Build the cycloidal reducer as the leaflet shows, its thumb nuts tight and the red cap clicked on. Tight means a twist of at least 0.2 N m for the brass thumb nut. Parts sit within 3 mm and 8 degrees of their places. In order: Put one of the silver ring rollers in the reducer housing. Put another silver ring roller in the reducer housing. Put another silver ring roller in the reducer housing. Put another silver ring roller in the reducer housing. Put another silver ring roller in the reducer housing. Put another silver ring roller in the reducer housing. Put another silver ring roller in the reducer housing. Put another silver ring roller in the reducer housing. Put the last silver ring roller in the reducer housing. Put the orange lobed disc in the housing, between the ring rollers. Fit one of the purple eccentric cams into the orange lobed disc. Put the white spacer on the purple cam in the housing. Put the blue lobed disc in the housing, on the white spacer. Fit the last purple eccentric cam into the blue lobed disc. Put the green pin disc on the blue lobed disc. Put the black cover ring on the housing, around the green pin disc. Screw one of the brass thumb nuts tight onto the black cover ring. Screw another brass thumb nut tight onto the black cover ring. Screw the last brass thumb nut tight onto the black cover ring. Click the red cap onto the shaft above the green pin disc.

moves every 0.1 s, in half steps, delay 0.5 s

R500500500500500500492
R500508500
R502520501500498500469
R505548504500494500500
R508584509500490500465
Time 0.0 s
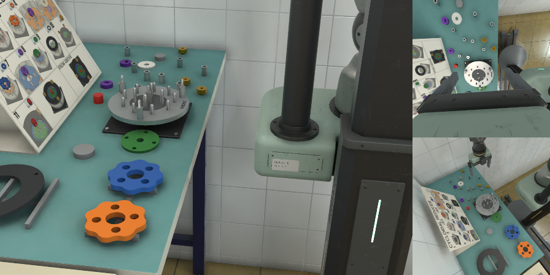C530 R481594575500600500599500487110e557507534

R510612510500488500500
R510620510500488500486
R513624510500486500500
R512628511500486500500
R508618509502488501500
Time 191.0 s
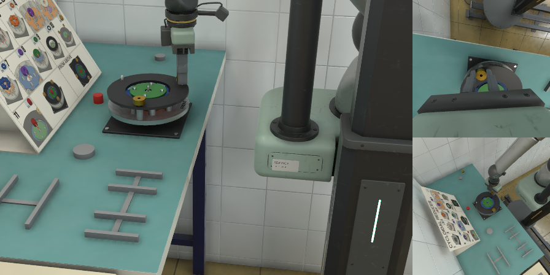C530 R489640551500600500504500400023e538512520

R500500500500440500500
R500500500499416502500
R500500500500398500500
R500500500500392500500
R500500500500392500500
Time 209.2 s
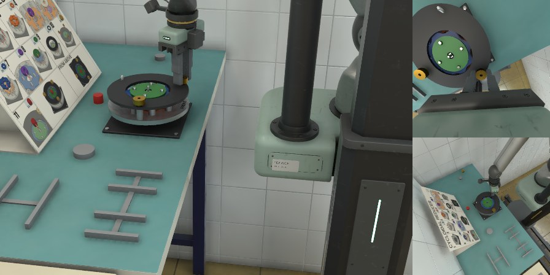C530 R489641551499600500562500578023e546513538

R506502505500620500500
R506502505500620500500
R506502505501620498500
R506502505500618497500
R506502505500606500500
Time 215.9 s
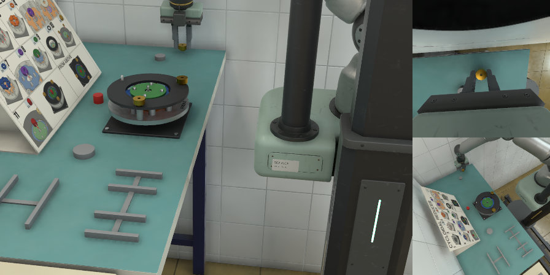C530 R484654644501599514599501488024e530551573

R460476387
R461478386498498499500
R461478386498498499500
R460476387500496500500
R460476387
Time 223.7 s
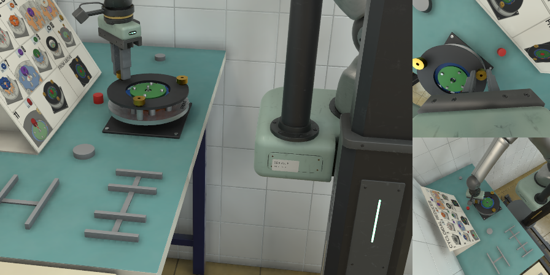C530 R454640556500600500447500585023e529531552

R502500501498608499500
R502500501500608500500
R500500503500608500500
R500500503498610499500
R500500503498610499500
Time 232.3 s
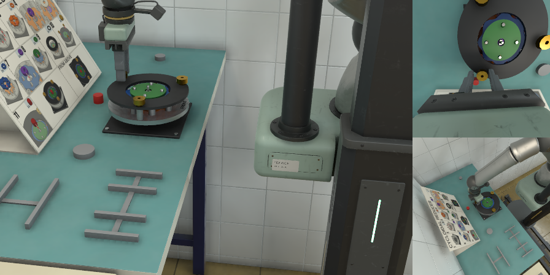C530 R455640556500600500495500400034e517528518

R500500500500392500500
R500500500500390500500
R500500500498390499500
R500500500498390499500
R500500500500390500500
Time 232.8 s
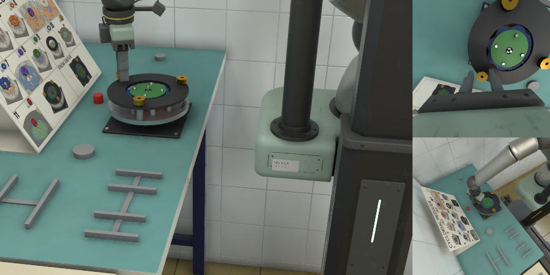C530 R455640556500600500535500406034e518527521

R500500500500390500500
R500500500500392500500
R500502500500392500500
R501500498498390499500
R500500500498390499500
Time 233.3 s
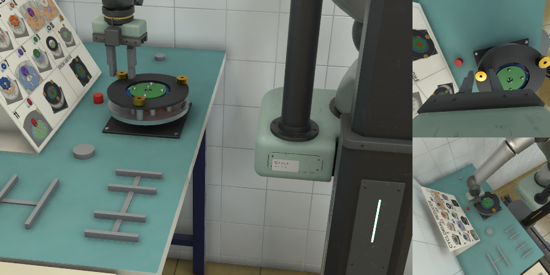C530 R455640556500600500599500483034e522526531

R499500502499390502500
R500500500499390502500
R500500500500390500500
R500500500500390500500
R500500500500392500500
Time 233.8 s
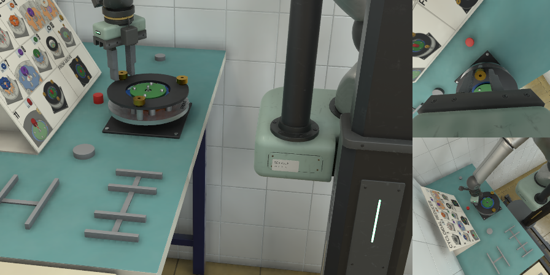C530 R455640556500600500564500577034e525527540

R500500500500392500500
R500502500500390500500
R500500500500390500500
R500500500500390500500
R500500500500390500500
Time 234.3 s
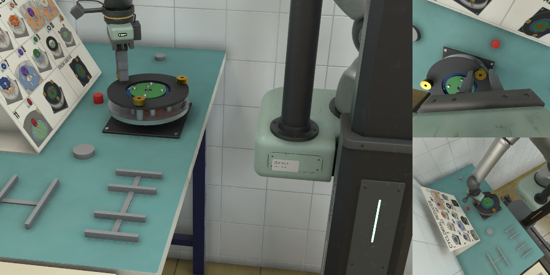C530 R454640556500600499465501594034e528530550

R500502500500390500500
R500500500499394502500
R500500500500408500500
R500500500500426500466
R498500499500458500500
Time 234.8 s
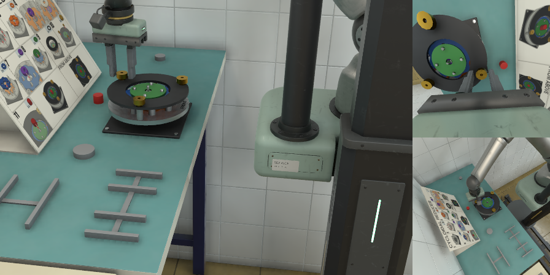C530 R454640556500600500401500516034e531534559

R503500502500486500500
hold
hold
hold
R503500502498534499500
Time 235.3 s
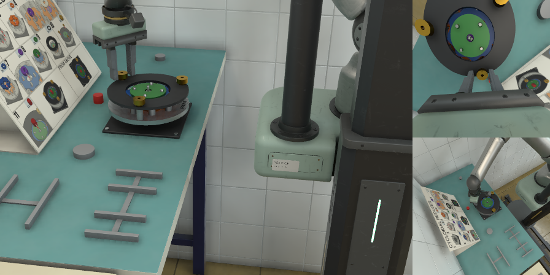C530 R454640556500600500427500432025e534540567

R503500502498566499500
R503500502501590498500
R503500502501606498500
R503500502500612500500
R503500502501612498500
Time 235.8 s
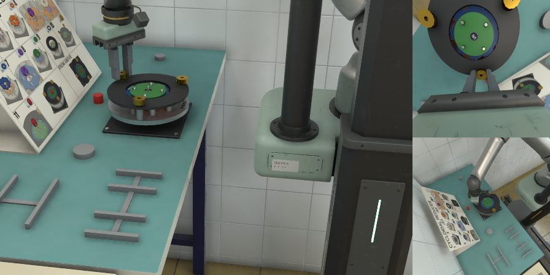C530 R454640556500600500430500429023e534540568

R503500502500612497500
R503500502500614497500
R503500502501614498500
R503500502501614498500
R502500504500612497500
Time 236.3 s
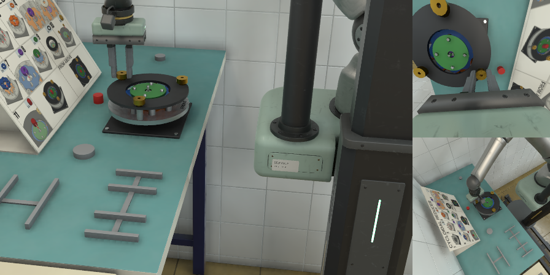C530 R454640556500600500401500511023e532535560

R502500504500612497500
R502500504501614498500
R502500504501614498500
R502500504501614498500
R502500504501614498500
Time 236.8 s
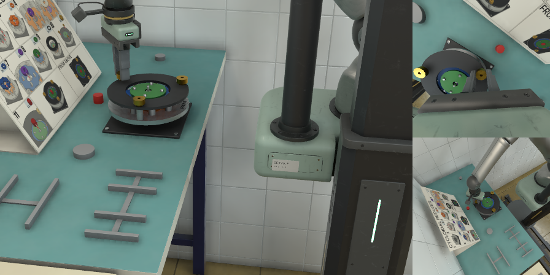C530 R454640556499600500461500592023e529530551

R502500504501612498500
R502500504501612498500
R502500504501614498500
R504500505501614498500
R504500505501612498500
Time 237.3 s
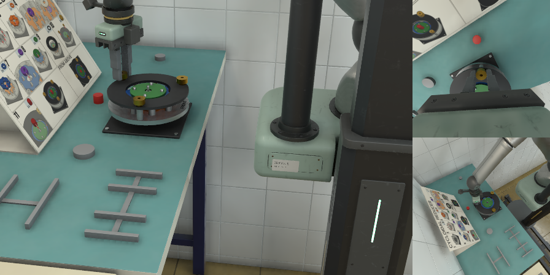C530 R454640556500600499560501580023e525527541

R504500505501612498500
R504500505501614498500
R504500505500614497500
R504500505500614497500
R504500505501612498500
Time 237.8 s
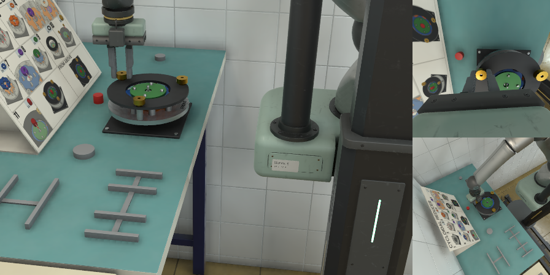C530 R454640556499600500599501488023e522526532

R504500505501596498500
R504500505501576498511
R505500504501546498500
R502500501
hold
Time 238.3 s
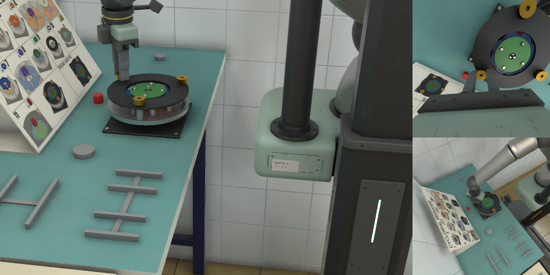C530 R454640556500600500539500408023e518527523

R500500500500496500500
R500500500500470500500
R500500500500440500500
R499500502500414500500
R500498500500398500500
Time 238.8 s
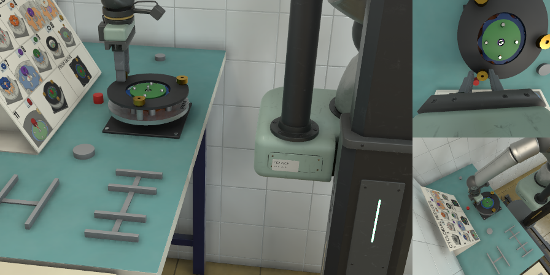C530 R455641556500600500494500400034e516528518

R500498500500392500500
R500500500500390500500
R500500500498390499500
R500500500498390499500
R500500500499390502500
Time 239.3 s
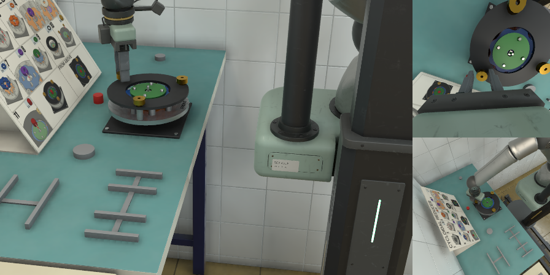C530 R455641556500600500544500410034e518527521

R500500500499390502500
R500500500500390500500
R500502500500392500500
R500500500500390500500
R502500501500390500500
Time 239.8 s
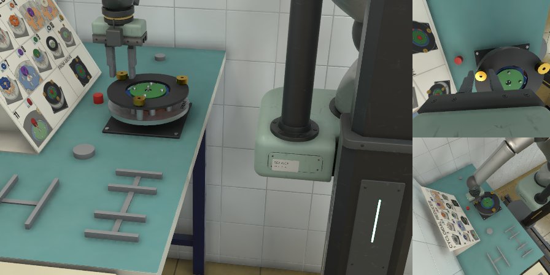C530 R455640556500600500600500493034e521527531

R500500500500390500500
R500500500498390499500
R500500500500390500500
R500502500500390500500
R500500500500390500500
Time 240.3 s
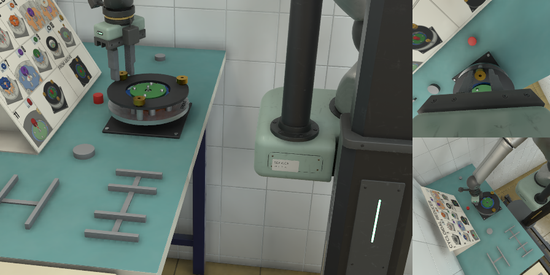C530 R455640556500600500555500583034e525527540

R500500500500390500500
R500500500500390500500
R500500500500390500500
R500500500500390500500
R500500500499390502500
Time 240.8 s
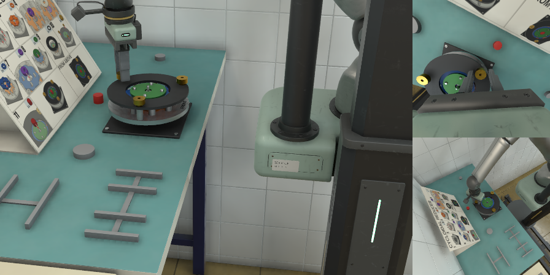C530 R455641556500600500455500589034e528530550

R500502500498390499500
R500500500500394500500
R498500499500408500500
R500500500500426500466
R500500500499458502500
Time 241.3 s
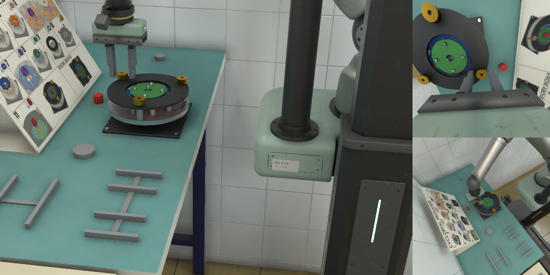C530 R455640556500600500400500505034e531534559

R502500501500486500500
hold
hold
hold
R506500502500532500500
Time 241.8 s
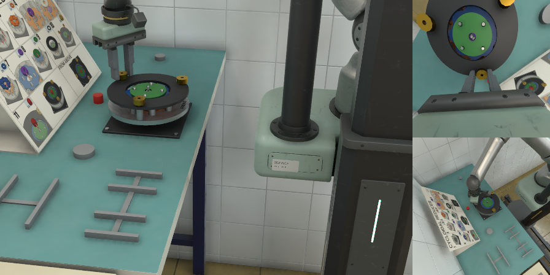C530 R454640556500600500430500428024e534540567

R506500502500566500500
R506500502500590497500
R506500502500604497500
R506500502501612498500
R506500502501614498500
R504500501500614497500
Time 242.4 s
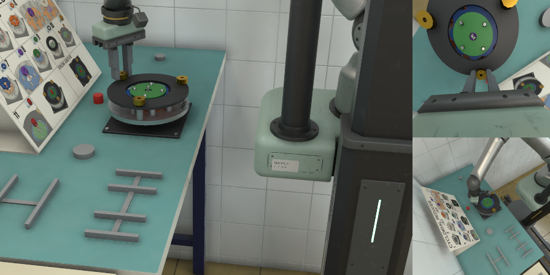C530 R454640556500600500426500433023e534540567

R504500501500614497500
R504500501500614497500
R503500502500614497500
R503500502500614497500
R503500502500614497500
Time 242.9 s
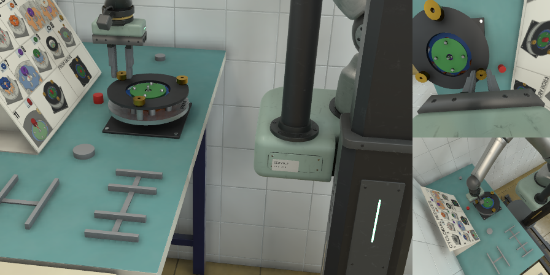C530 R454640556500600500402500521023e531534559

R503500502501614498500
R503500502501614498500
R502500504501614498500
R502500504501614498500
R504500505501614498500
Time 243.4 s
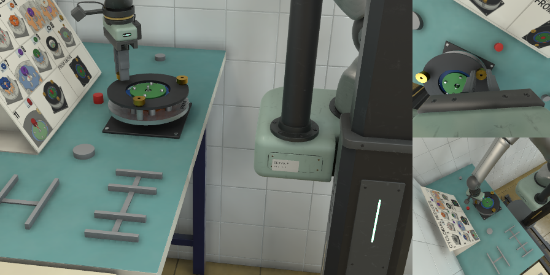C530 R454641556500600500469500595023e528529549

R504500505501614498500
R504500505501614498500
R504500505501614498500
R504500505501614498500
R505500506501614498500
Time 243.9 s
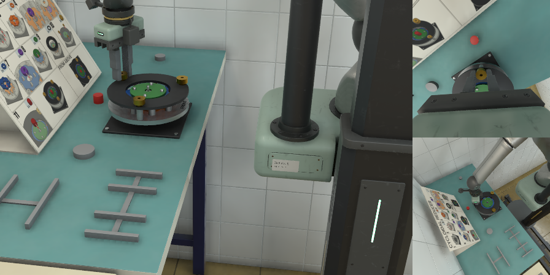C530 R454641556500600500567500574023e525527539

R505500506501614498500
R506500505500614497500
R506502505500614497500
R506502505501612498500
R506500505501598498500
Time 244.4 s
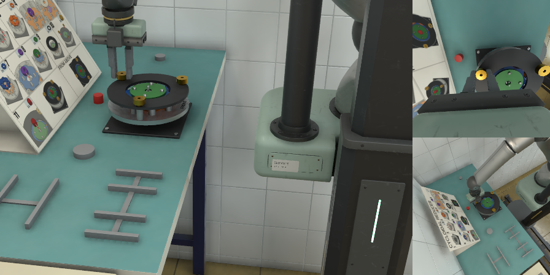C530 R454641555500600500598500478023e521526530

R506500505500578497511
R506500505500546497500
R503500502501518498500
hold
R500500500500496500500
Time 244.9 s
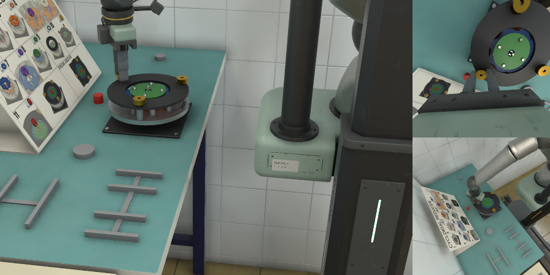C530 R454641556499600500530500405023e518527521

R500500500500470500500
R500500500500440500500
R500500500500414500500
R499500502499396502500
R499498502499390502500
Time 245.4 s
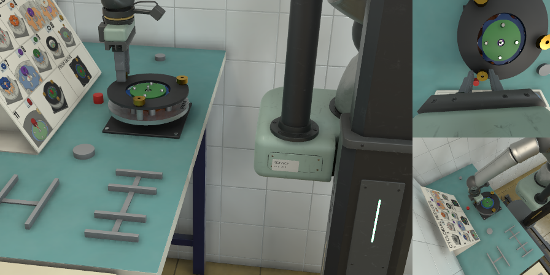C530 R455641556501600500494500400034e516528518

R500498500500388500500
R501500498500388500500
R500500500500390500500
R502500501500390500500
R500500500500388500500
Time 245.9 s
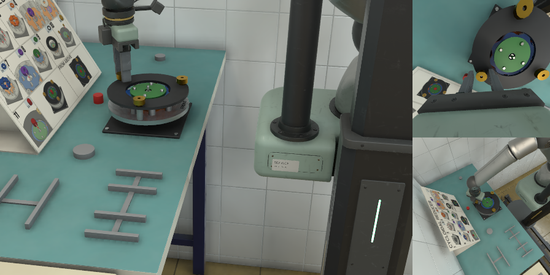C530 R455641556500600500553500415034e518527523

R500500500498388499500
R500500500498388499500
R500502500500390500500
R500500500500390500500
R500500500500388500500
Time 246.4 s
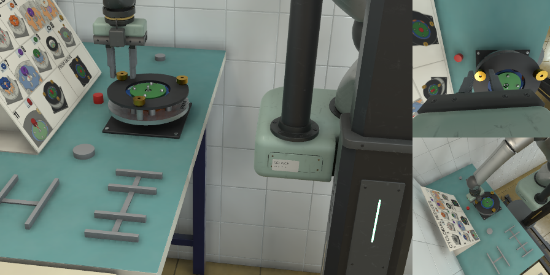C530 R455641556500600500600500506034e522526533

R500500500499388502500
R500500500498390499500
R500500500500390500500
R500500500500388500500
R500500500500388500500
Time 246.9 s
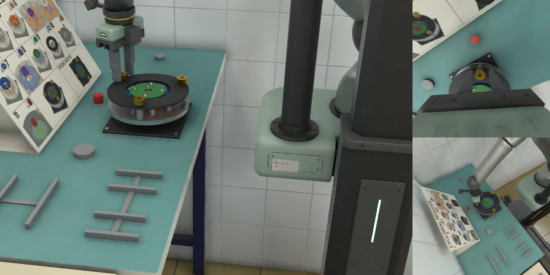C530 R455641556500600500544500590034e526528542

R500502500500388500500
R500500500500392500500
R500500500500406500500
R500500500499426502466
R500500500500458500500
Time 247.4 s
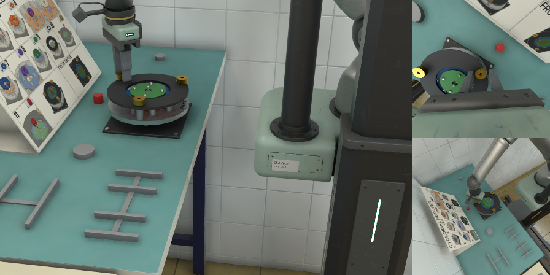C530 R455641556500600500442500582034e529531552

R500500500500486500500
hold
hold
hold
R505500496500532497500
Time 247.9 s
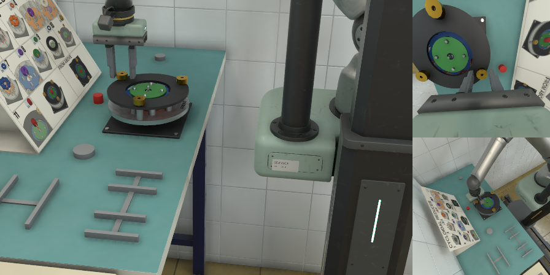C530 R455641556500600500400500503033e532535561

R504500495500564497500
R504500495500590497500
R504500495500606497500
R502500494500614497500
R501500496498616499500
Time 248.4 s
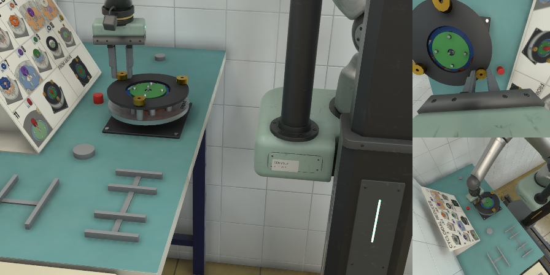C530 R454641556500600500400500499023e532535561

R501500496498616499500
R500500497498616499500
R500502497500614500500
R498502499500614500500
R498502499500614500500
